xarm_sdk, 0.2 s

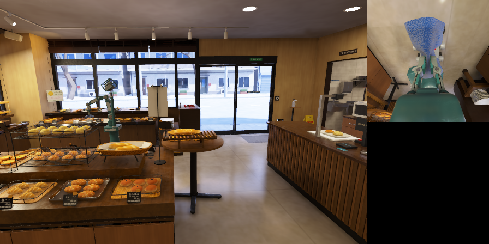R 419 -2 1045, 1 0 -100, 0 -100 0, 8. Base. Camera -1102 3717 1606, -6 -98 -20, -100 6 -2
arm.set_servo_cartesian([418.9, -1.6, 1044.5, -179.9, -0.3, -0.1])
arm.set_gripper_position(94)
base.move(0.0, 0.0, 0.0)

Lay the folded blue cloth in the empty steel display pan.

arm.set_servo_cartesian([418.9, -1.7, 1044.5, -179.8, -0.3, -0.3])
arm.set_gripper_position(73)
base.move(18.3, -6.0, -0.1)
